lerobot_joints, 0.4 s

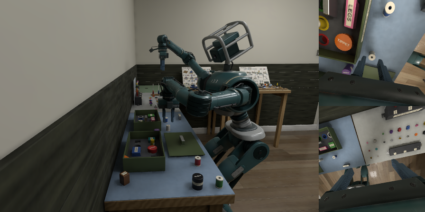R joints 151 55 -116 89 -56 116 -146, 381 -335 319, 0 0 -100, 0 -100 0, 110. L joints 91 37 -81 115 95 -98 -8, 388 116 64, 0 0 -100, -100 -7 0, 34. Torso joints 246. Base. Camera 506 1070 400, -7 -96 -26, -100 7 0
{"right_j1.pos": 150.7, "right_j2.pos": 54.5, "right_j3.pos": -115.8, "right_j4.pos": 88.9, "right_j5.pos": -56.4, "right_j6.pos": 115.8, "right_j7.pos": -145.7, "right_grip.pos": 100, "left_j1.pos": 90.7, "left_j2.pos": 37.5, "left_j3.pos": -81.0, "left_j4.pos": 115.1, "left_j5.pos": 94.7, "left_j6.pos": -98.4, "left_j7.pos": -7.7, "left_grip.pos": 31, "t1.pos": 245.7, "forward.pos": 0.0, "left.pos": 0.0, "turn_left.pos": 0.0}

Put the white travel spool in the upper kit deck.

{"right_j1.pos": 150.7, "right_j2.pos": 54.5, "right_j3.pos": -115.8, "right_j4.pos": 88.9, "right_j5.pos": -56.4, "right_j6.pos": 115.8, "right_j7.pos": -145.7, "right_grip.pos": 100, "left_j1.pos": 86.7, "left_j2.pos": 37.8, "left_j3.pos": -83.5, "left_j4.pos": 116.0, "left_j5.pos": 89.8, "left_j6.pos": -95.3, "left_j7.pos": -7.7, "left_grip.pos": 31, "t1.pos": 245.7, "forward.pos": 0.0, "left.pos": 0.0, "turn_left.pos": 0.0}
